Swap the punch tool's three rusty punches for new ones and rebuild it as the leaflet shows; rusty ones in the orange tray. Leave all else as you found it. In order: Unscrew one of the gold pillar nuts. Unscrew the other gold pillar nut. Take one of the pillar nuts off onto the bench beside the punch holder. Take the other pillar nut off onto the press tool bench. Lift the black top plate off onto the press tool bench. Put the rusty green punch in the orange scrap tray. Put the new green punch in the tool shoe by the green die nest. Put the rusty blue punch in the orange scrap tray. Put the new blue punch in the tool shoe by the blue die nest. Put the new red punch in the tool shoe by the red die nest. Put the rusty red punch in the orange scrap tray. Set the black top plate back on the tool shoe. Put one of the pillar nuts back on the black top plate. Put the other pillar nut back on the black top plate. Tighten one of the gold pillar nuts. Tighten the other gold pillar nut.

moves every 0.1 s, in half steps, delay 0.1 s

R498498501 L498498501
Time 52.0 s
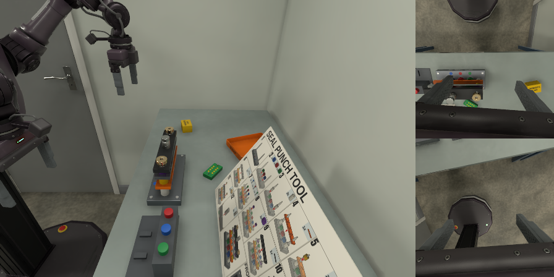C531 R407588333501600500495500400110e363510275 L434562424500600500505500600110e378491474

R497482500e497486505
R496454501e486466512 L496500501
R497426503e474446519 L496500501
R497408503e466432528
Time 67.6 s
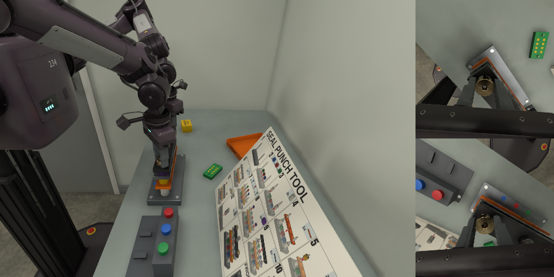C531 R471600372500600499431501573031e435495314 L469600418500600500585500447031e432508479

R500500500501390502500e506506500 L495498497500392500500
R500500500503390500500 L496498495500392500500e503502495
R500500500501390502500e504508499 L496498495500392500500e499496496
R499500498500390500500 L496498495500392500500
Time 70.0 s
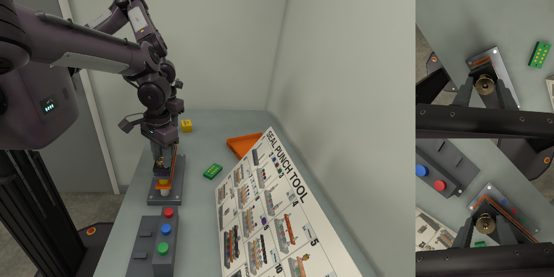C531 R471600371500600500432500573040e440505308 L468600418500600500584500446040e429500475

R497498500500608500500e507516499 L497498500500608500500
R497498500499608498500e501498507 L497498500500608500500e500496494
R497498500497608500500e502498506 L497498500500608500500
R498500501500608500500e505506503 L498498501499608498500e503504500
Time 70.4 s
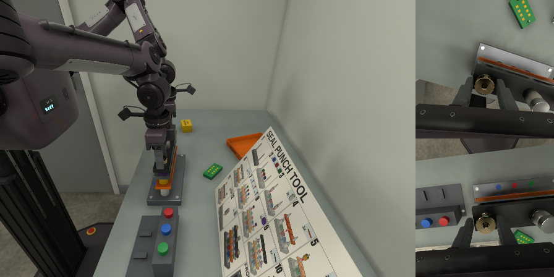C531 R471600371501600500508500600040e441508307 L468600418500600500517500401040e428496472

R498500501500606500500e501500504 L497500500500606500500
R497498500500606500500 L497500500500606500500e506506500
R497498500500608500500e501500502 L497498500500608500500
R497500500500608500500e500498506 L497498500500608500500e504506502
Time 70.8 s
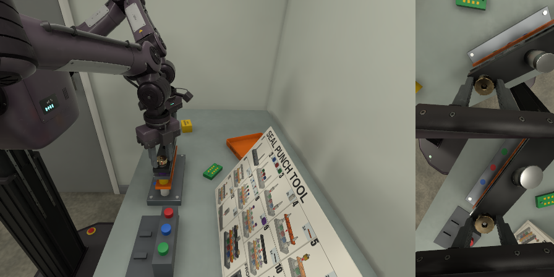C531 R471600371500600500579500562040e441508307 L468600418500600500439500421040e427496472

R497498500500608500500e502502506 L497498500500608500500
R497498500498608501500e502498506 L498498501500608500500e506506500
R499500498498608501500 L498498501500608500500
R498500501499608498500e503502503 L498500501500608500500e503504497
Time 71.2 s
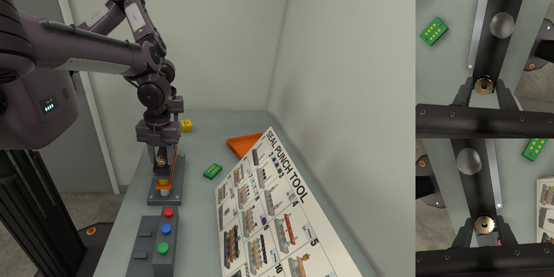C531 R471600372500600500599500484040e441507307 L468600418500600500400500491040e427496473

R497500500499608498500e498494504 L497500500500608500500
R497496500500608500500 L497498500500608500500
R497498500500608500500e509518498 L497498500500608500500
R499500498500602500460 L499498498500602500460
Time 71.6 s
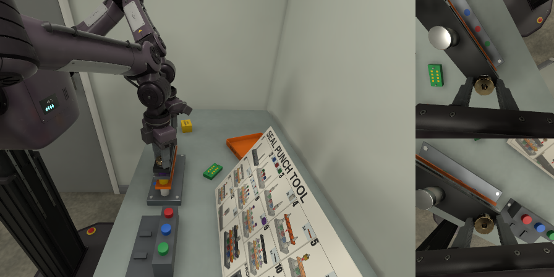C531 R471600372500600500555499416040e441508307 L468600418500600500426500568040e426494471

R499500498500568500500e503506500 L499498498500568500500
R497500500500530500500 L497500500500530500500
R496498501500510500500 L497500503500510500500
L497498503
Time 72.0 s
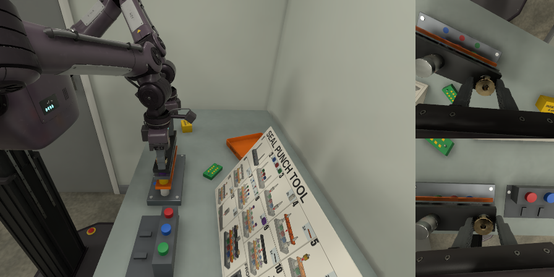C531 R471600372500600500515500401033e442510307 L468600418500600500461500592032e425491469

hold
hold
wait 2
R497498497500454500500e496486508 L498498501500452500500
R497498497500408500500 L497498500500406500500
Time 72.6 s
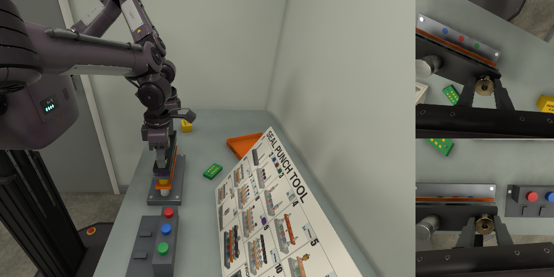C531 R471600372500600500519500402031e442510307 L468600418500600500457500590031e425491469

R497498497500392500500 L498498501500394500500
R497498497500390500500e492480509 L498498501500392500500
R497498497500390500500 L498498501500392500500
R499498496500390500500 L497498500500392500500
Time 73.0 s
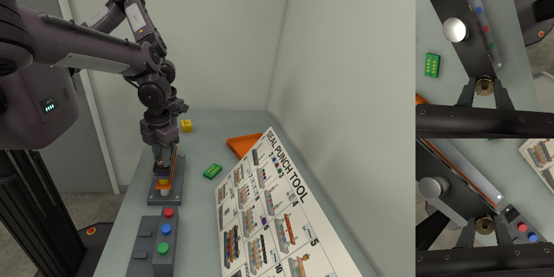C531 R471600372500600500584499446031e440505309 L468600418500600500405500531031e427496473

R499498496500390500500e491478511 L497498500500392500500
R499498496500390500500 L496498501500392500500
R499498496500390500500e489476515 L496498501500392500500
R499498496500390500500 L496498501500392500500
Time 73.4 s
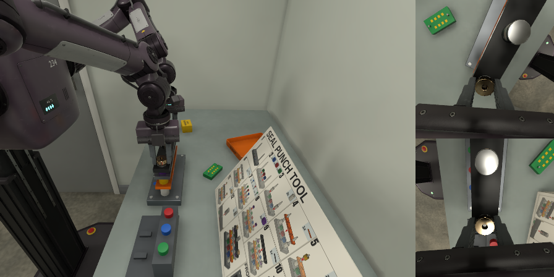C531 R471600372501600500593500536031e437499311 L469600418501600500418500442031e430503477

R500498494500390500500 L496498501500392500500e510518505
R502498496500390500500 L494498500500392500500
R502498496500390500500e498494510 L494498500500390500500
R502498496500390500500 L494498500498390501500
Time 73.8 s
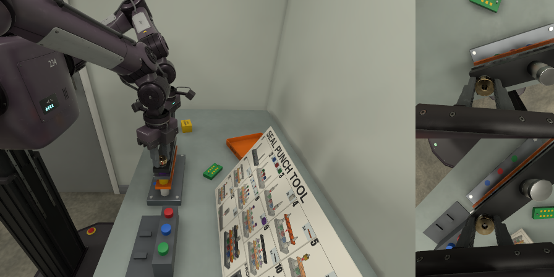C531 R471600372500600500546500589031e436496313 L469600418501600500477500403031e432506478

R502498496500392500500e503502503 L494498500498392501500e503502497
R503498497502390499500e504504502 L494498500498392501500
R502498499502390499500e504504502 L496498498498392501500e503504497
R502498499502392499500e501502502 L496498498498392501500e500496494
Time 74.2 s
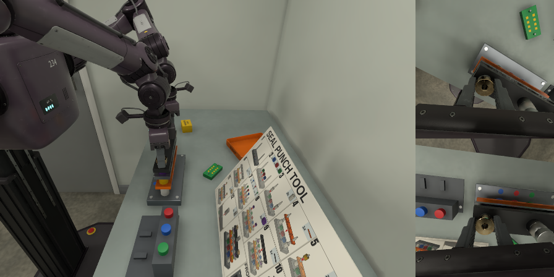C531 R471600372500600499466501594031e435496314 L469600418501600500557500418031e432508479

R502498499502390499500e504504499 L496498498500392500500
R502498499502390499500 L496498498500394500500e503502497
R500498500503390500500e503504500 L496498498500394500500e502498496
R500498500503390500500e504506499 L496498498500392500500
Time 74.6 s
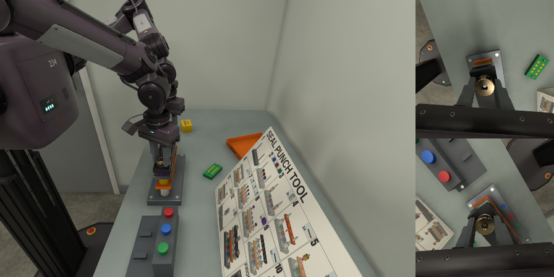C531 R471600371500600499408501539031e435495314 L469600418500600500599500486031e432507479

R500498500503392500500e504506499 L497498497500392500500e500500497
R500498500501392502500 L497498497500392500500e502498493
R500498500501390502500e503502503 L497498497500392500500e503504500
R498498501501390502500 L497498497500392500500e502500499
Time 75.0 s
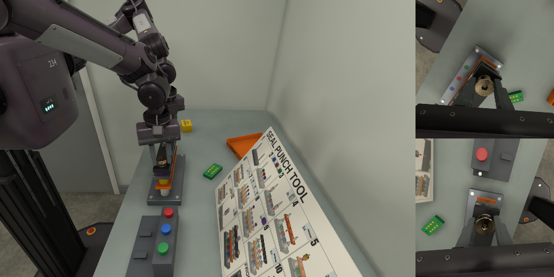C531 R471600372501600499409500458031e435495314 L468600418500600500577500563031e432507479

R497498500501392502500 L497498497500392500500e502502499
R497498500500398500514 L499498498500398500514
R497498500500432500509 L499498498500432500509
R497498500500470500500 L499498498500468500500
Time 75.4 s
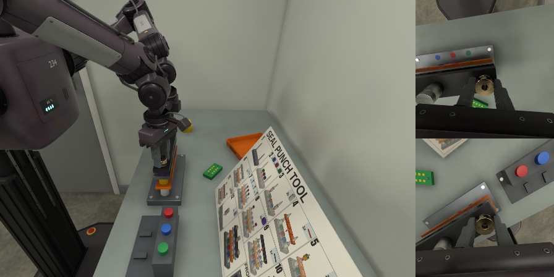C531 R471600372501600500464500407031e433492316 L468600418500600500512500599031e433509479

R497498500500490500500
R497498500500504500500 L497498500500506500500
R499498498500546500500 L497498500500546500500e498488494
R499498498500588500500 L497498500500586500500
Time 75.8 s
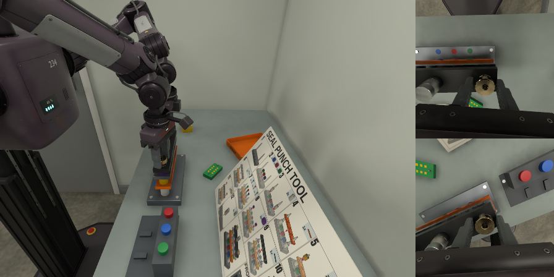C531 R471600372500600500465500406040e433492317 L468599418500600500511500599040e433510480

R497498500500606500500 L497498500500606500500
R497500497500608500500 L497500500500608500500e495480488
R499500498499608498500 L497498500499608498500
R497498500499608498500 L497498500500608500500
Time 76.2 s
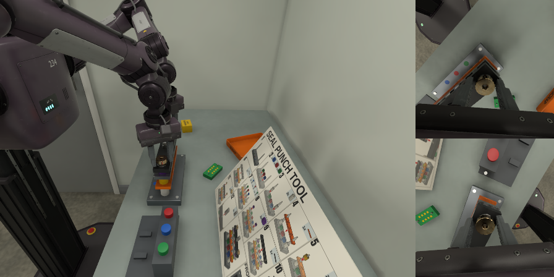C531 R471600371500600500409500459040e436497313 L468599418500600500578500562040e431505478

R497498500500608500500 L498500501500608500500e494480484
R497500500500608500500 L499500498500608500500
R497500500500606500500 L497498500502606499500
R497498500500606500500e512520495 L497498500499606498500e491478484
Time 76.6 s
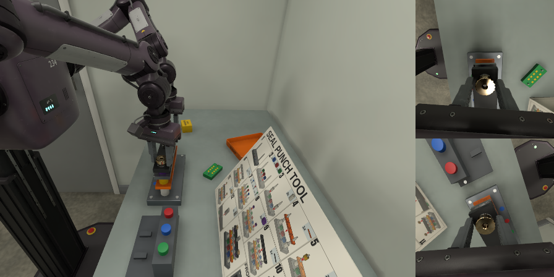C531 R471600372500600500413500549040e439504309 L468599418500600500597500474040e429500475

R497498500500608500500 L497498500500608500500
R497500500499608498500 L497498500500608500500
R498500501499608498500 L497498500500608500500e500498497
R498498501500608500500e503504503 L498500501500608500500
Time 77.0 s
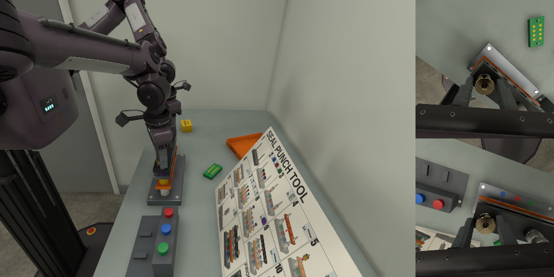C531 R471600372501600500467501594040e441507307 L468599418500600500555500417040e427496472

R497498500500608500500e498496504 L498500501500608500500e503504500
R497498500500606500500 L497498500500608500500
R497498500500608500500e503500503 L497498500500608500500e504504502
R497500500500608500500e501496507 L497498500500606500500
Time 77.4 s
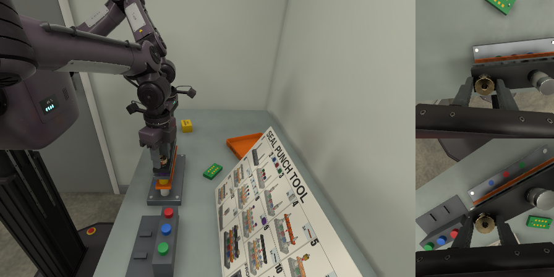C531 R471600372500600500556500583040e441508307 L468599418500600500466500406040e427496473

R497500500500608500500e501496507 L497498500500606500500e503502500
R497498500500608500500e501498507 L497498500500608500500
R498498501500608500500 L498500501498608501500e504506502
R497498500500608500500e502502506 L497498500500608500500
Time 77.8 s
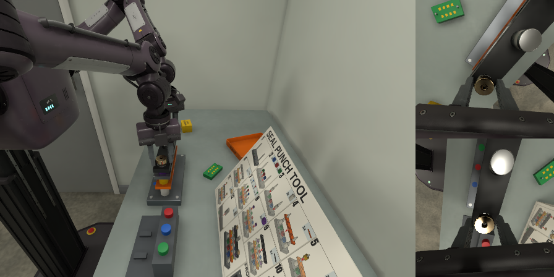C531 R471600372501600500597499525040e441507307 L468599418500600500412500452040e427495472

R499500498498606501500e502498506 L497498500500608500500e506506500
R497498500500606500500e504504505 L497498500500608500500
R497498500500608500500e501500504 L498500501500606500500e506506500
R497498500500608500500 L497498500500608500500
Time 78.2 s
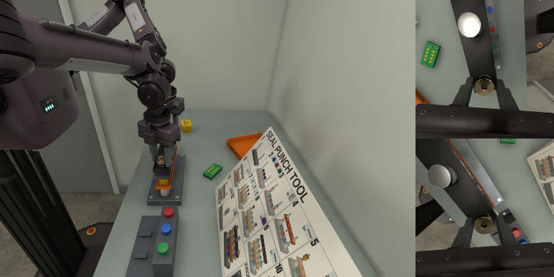C531 R471600372500600500584500446040e441507307 L468599418500600500405500532040e427495472

R497498500500608500500e507514499 L497498500500608500500
R499500498500602500460 L497500500500602500460
R499500498500568500500 L497500500500566500500
R497500500500530500500 L498498501500530500500
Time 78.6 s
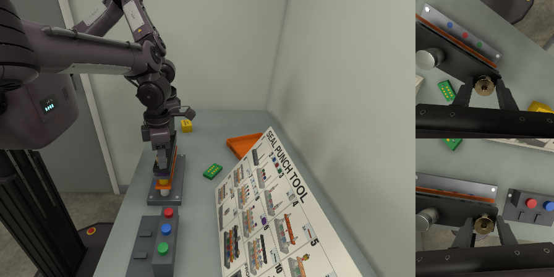C531 R471600371501600500523500403040e442510306 L468600418500600500454500589040e426493471

R497498503500510500500 L498498501500510500500
hold
L497498500500500500500
hold
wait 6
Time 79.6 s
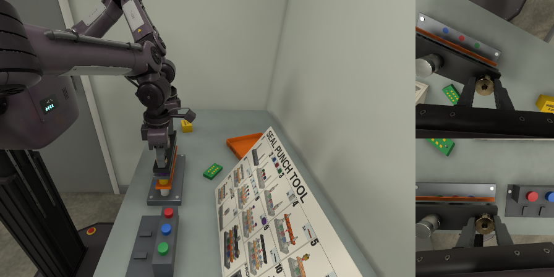C531 R471600372500600500515500401031e442511306 L468599418500600500461500592031e426492470

R499498498500454500500 L497498500500454500500
R499498498500408500500e495482512 L496498498500408500500
R499498498500392500500 L497498500500394500500
R499498498500392500500 L497498500500392500500
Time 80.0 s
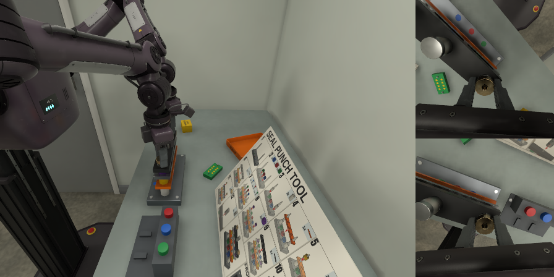C531 R471600372500600500556500417031e441509307 L468599418500600500425500566031e427495472

R497498497500392500500e492476512 L497498500500392500500
R499498496500390500500 L496498498500392500500
R500498497500390500500 L496498498500392500500
R500498497500390500500e492480512 L496498498500392500500e509520508
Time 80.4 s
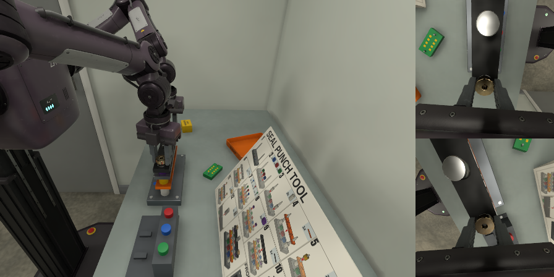C531 R471600372500600499599500485031e440504309 L469599418500600500401500490031e429500475

R500498497500390500500 L496498498500392500500
R500498497500390500500e490478513 L496498498500392500500
R500498497500390500500 L496498498500392500500
R500498497500392500500e489476517 L496498498500392500500
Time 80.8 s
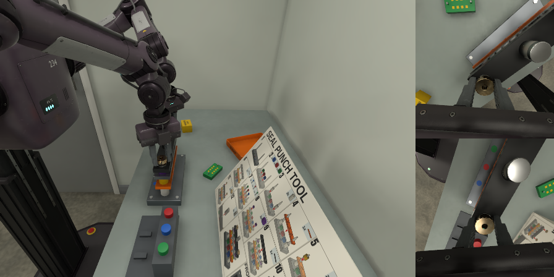C531 R471600372500600499571500570031e437498312 L469599418500600500449500414031e432506478

R500498497500392500500 L496498498500392500500e507516505
R500498497500390500500e498494507 L495498497500394500500e502498496
R500498497502390499500 L495498497500392500500
R500498497502390499500e506504500 L495498497500392500500e503504500
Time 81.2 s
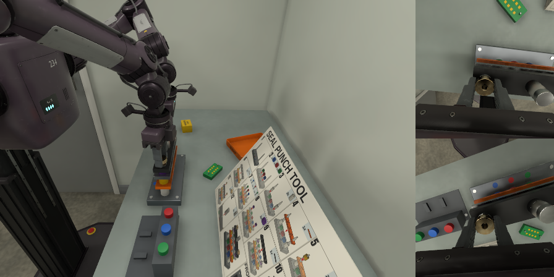C531 R471600372500600499507501600031e435496313 L469599418500600500518500402031e432507479

R502498499500390500500 L495498497500392500500e500494494
R502498499501390502500e504504502 L495498497500392500500
R502498499503392500500 L495498497500394500500e502500496
R502498499503392500500e503504500 L495498497500394500500e499496496
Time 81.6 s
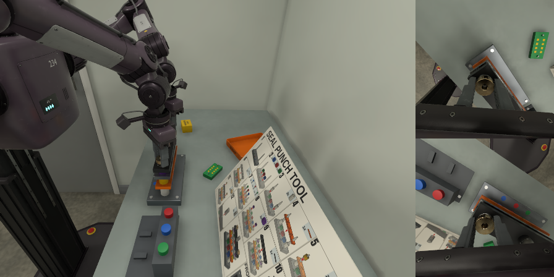C531 R471600372500600499431501573031e435495314 L469599418500600500585500447031e432508479

R500498500502390499500 L496498495500392500500
R500498500502390499500e506506500 L496498495500392500500e502498496
R500498500501390502500 L496498495499392498500e500494497
R500498500501390502500e506506500 L496498495500392500500e503504500
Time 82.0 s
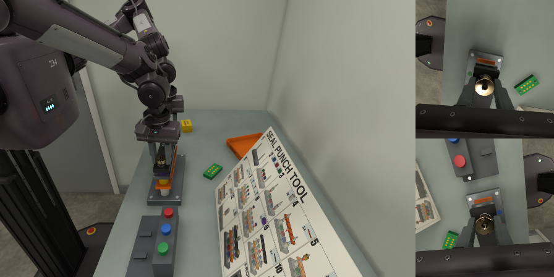C531 R471599372500600499400500499031e435495314 L468599418500600500596500527031e432507479

R500498500500390500500 L496498495499392498500e500500497
R499498498501392502500 L497498497499394498500
R499498498501390502500 L497498497500394500500e507512502
R499498498500396500515 L497498497500398500515
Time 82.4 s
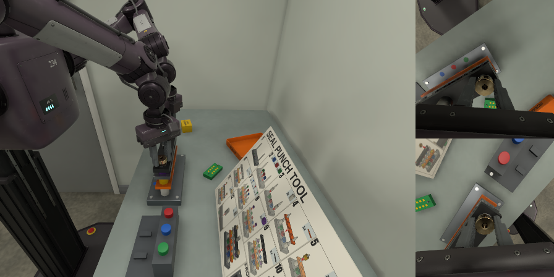C531 R471599372500600500433500426031e434494315 L468599418500600500546500589031e432508479

R499498498500432500509 L497498497500432500509
R499498498500468500500 L497498497500470500500
L497498497500490500500
R496500498500504500500 L497498500500504500500
